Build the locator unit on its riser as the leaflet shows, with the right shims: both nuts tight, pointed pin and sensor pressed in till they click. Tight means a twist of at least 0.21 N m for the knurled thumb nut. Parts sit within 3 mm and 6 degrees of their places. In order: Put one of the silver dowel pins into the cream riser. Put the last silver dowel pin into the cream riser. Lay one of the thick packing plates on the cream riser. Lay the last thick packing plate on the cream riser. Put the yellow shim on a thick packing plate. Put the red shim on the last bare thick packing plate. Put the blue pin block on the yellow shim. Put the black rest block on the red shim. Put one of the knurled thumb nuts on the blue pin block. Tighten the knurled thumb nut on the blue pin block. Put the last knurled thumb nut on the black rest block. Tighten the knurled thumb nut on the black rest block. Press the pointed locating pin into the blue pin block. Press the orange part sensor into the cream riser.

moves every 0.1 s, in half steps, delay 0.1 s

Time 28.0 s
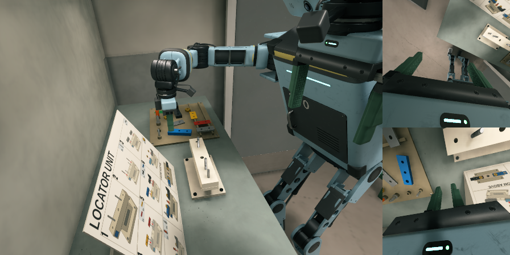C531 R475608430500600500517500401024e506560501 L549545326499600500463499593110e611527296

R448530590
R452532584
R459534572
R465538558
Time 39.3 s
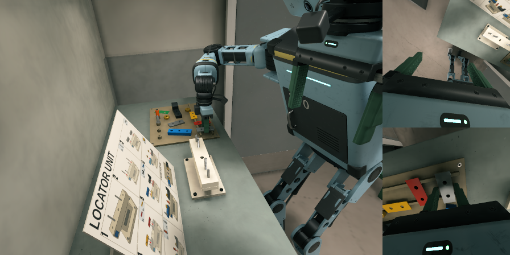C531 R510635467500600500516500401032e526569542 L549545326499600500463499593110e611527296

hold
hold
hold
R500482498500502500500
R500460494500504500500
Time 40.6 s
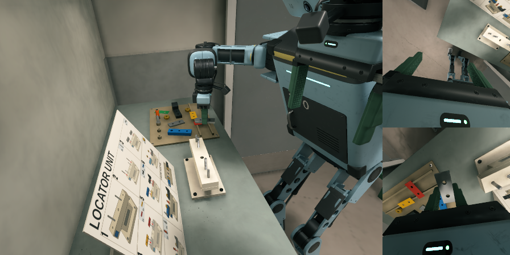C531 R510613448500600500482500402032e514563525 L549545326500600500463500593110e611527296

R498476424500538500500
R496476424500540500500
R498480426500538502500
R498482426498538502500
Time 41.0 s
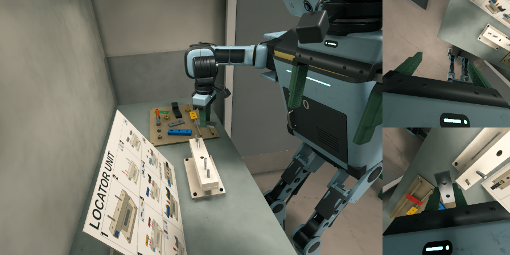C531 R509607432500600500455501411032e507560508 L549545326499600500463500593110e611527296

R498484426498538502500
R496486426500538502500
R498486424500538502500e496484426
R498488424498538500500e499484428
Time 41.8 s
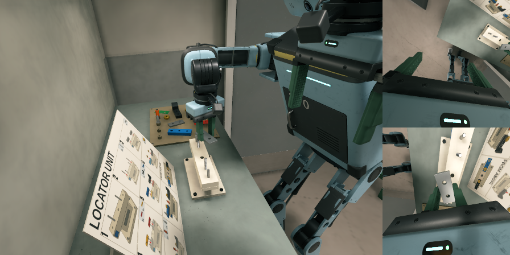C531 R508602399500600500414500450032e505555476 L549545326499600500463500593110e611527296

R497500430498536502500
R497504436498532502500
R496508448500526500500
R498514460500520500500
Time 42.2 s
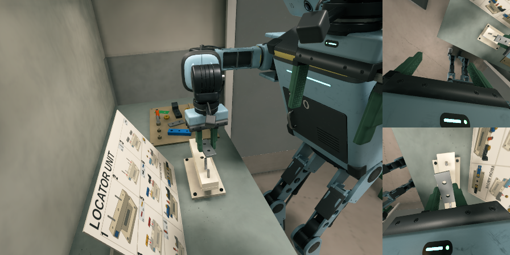C531 R508602384500600500403500474032e509555461 L549545326499600500463500593110e611527296

R499518476498512502500
R500518492
R500510500
hold
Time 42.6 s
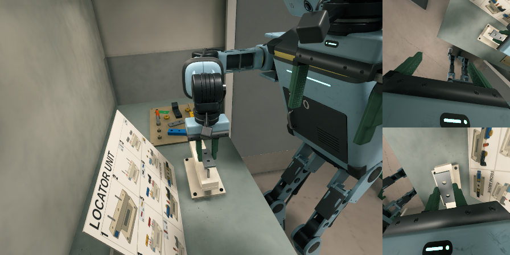C531 R507606378500600500401500484032e511556455 L549545326499600500463499593110e611527296

R500500500
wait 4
R500502500
R500506500
R500508500
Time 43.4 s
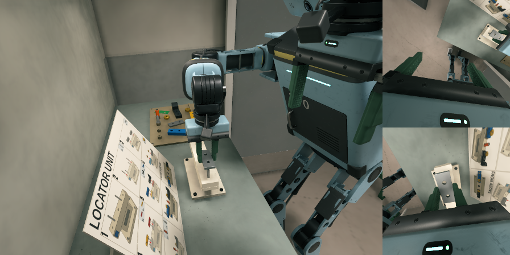C531 R507607379500600500401499484032e510557455 L549545326499600500463499593110e611527296

R500510500
R500510500
R502508500
R502504500
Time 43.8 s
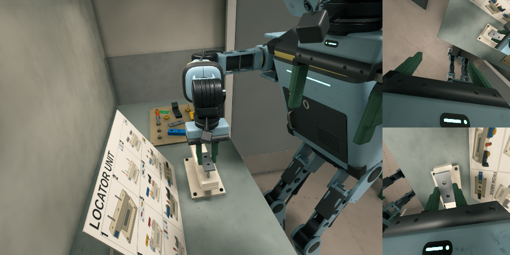C531 R507609379500600500401499484032e510558455 L549545326499600500463499593110e611527296

R500502500
hold
hold
R500506500
R500516500
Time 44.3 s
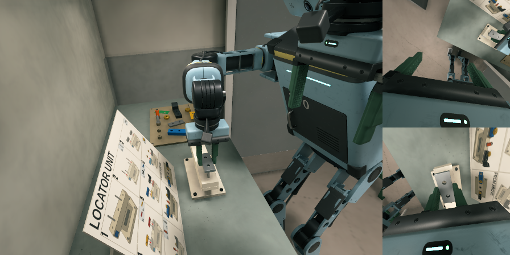C531 R507610379500600500401500484032e510558455 L549545326499600500463499593110e611527296

R500524502
R500526500
R500526500
R500526500
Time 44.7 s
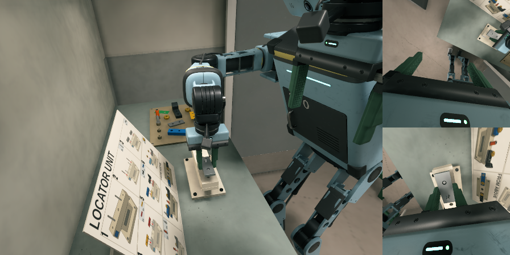C531 R507614379500600500401499484032e510561456 L549545326499600500463499593110e611527296

R500522500
R500516500
hold
hold
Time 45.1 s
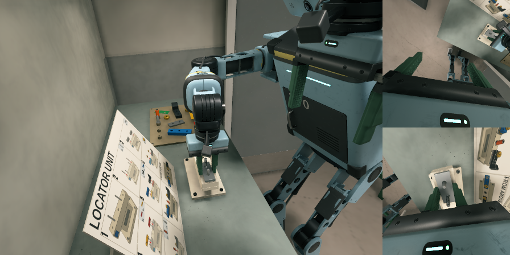C531 R507619379500600500401500484032e510563456 L549545326499600500463499593110e611527296

R500500500
hold
R500502500500500500511
hold
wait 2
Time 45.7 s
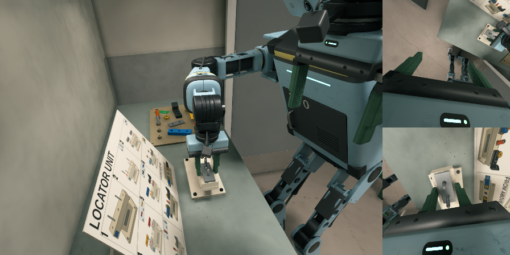C531 R507619379500600499401500484043e510564456 L549545326499600500463499593110e611527296

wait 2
R500482500
R500462504
R495446518500506500500
R490444538502514498506
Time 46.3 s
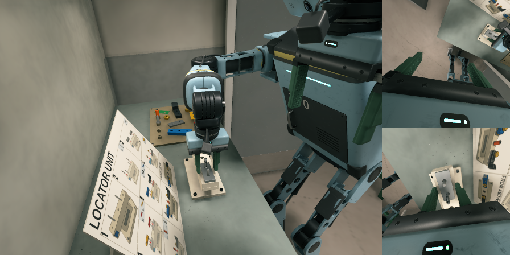C531 R507615379500600499401499484043e510562456 L549545326499600500463499593110e611527296

R483452563500522498500
R476466585500528500500
R471480601500532500500
R471490603500534500500
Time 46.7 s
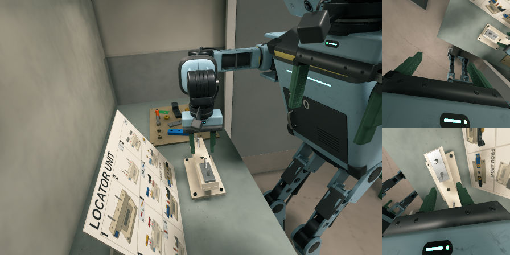C531 R504606391500600500400500499049e507557468 L549545326499600500463499593110e611527296

R471498603500534500500
R473504601500534498500e499498596
R473510601500534498500
R471512601502534500500
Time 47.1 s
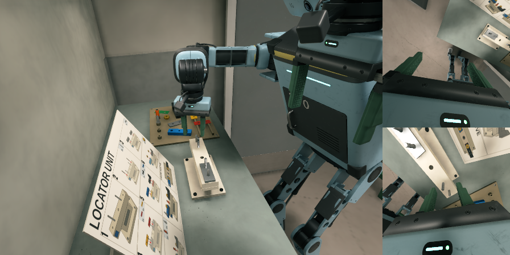C531 R497605413500600499403500524049e505557490 L549545326499600500463499593110e611527296

R471516603502534500500
R471518601500534500500
R473520599500532500500
R473522601500532500500
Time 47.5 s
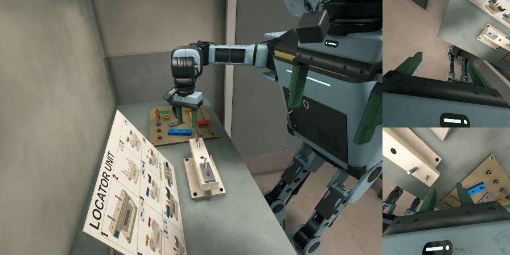C531 R491608435500600500412500548049e508559510 L549545326499600500463499593110e611527296

R471526601500532500500
R471528599500534500500
R473530595500532500500
R473534597500532498500e537504558
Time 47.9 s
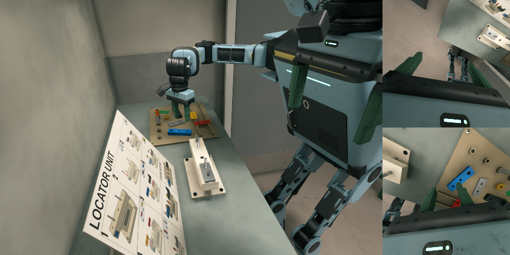C531 R485613456500600499427500568049e515562527 L549545326499600500463499593110e611527296

R473538597500532500500
R474540593500530500500
R476544583502528500500
R481548571502524500500
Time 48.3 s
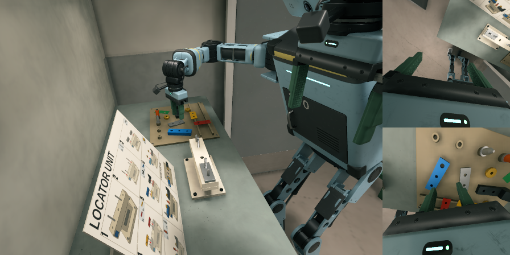C531 R479621477500600499444501583049e524564540 L549545326499600500463499593110e611527296

R486546551500518500500
R490542532500512500500
R495534516
R500522506
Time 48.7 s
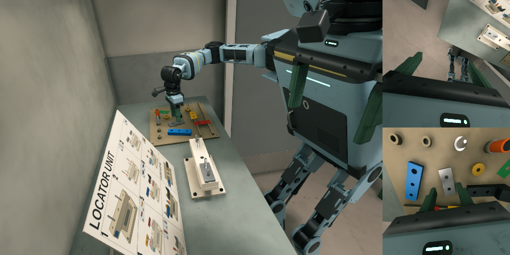C531 R476631489501600500457500590049e528566544 L549545326499600500463499593110e611527296

R500510500
R500504500
hold
hold
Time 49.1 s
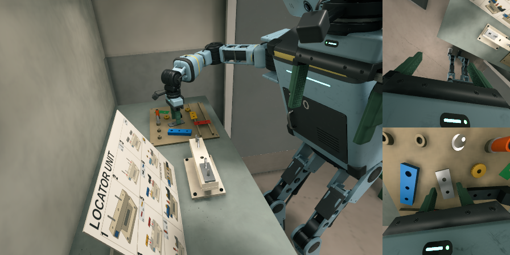C531 R476634489500600500457500590049e528567544 L549545326499600500463499593110e611527296

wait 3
R498508498
R496514498
R498518500
R500516500
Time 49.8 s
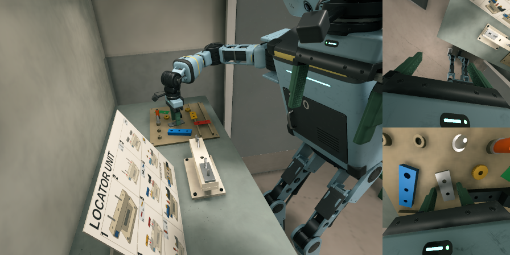C531 R475636489500600500457500590049e528568543 L549545326499600500463499593110e611527296

hold
R500502500
R500500500500500502460
R500500500500500502460
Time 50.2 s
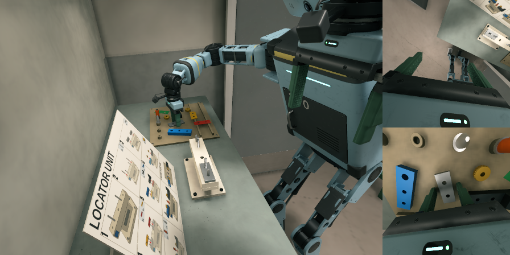C531 R475637489500600500457500590048e527568543 L549545326499600500463499593110e611527296

R500500500500500500460
hold
hold
hold
R500482498
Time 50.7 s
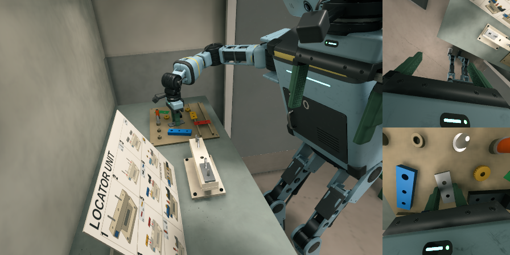C531 R475638489500600500457500590032e528568543 L549545326499600500463499593110e611527296

R502462492500496500500
R507446476500488500500
R516444459500478500500e487480487
R521444441500470500500
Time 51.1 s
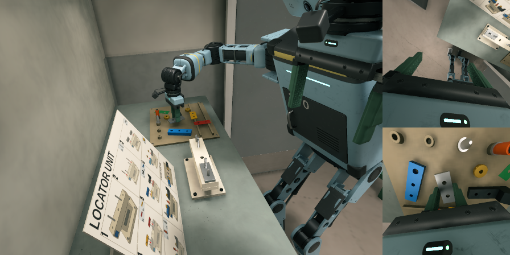C531 R476629486500600500452500588032e527567543 L549545326499600500463500593110e611527296

R523448431500466498500
R526454425500462498500
R528458425500462500500
R528464427500462500500
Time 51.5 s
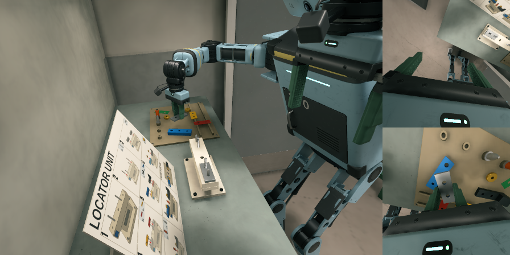C531 R482619471500600500431500572032e522563538 L549545326499600500463500593110e611527296

R528466425500462500500
R526468425500462500500e468484450
R526470425500462500500e470482451
R526472425500462498500
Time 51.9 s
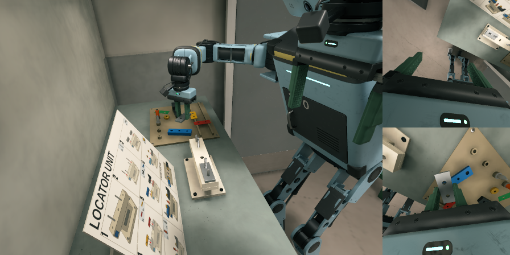C531 R488612455500600500413500550032e516561528 L549545326499600500463500593110e611527296

R526476427500464500500
R526476427500464500500
R525478427500462500500
R526480425500462500500
